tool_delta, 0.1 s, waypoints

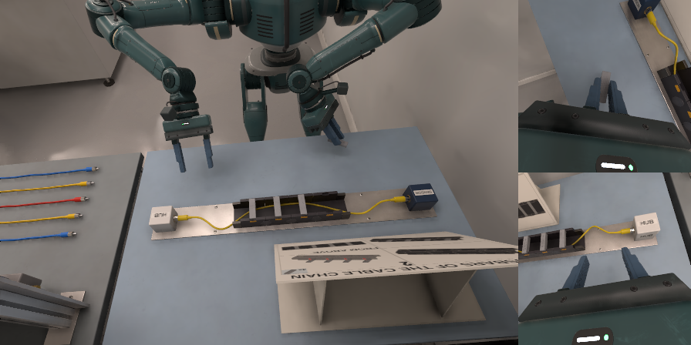R -204 549 416, 10 73 -68, -99 1 -13, 60. L 178 606 532, 54 78 -32, -51 -1 -86, 15. Base. Camera 673, -7 82 57, 100 8 0

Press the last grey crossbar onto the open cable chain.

R500499499501500499500 L510535502488499515487 B499500500
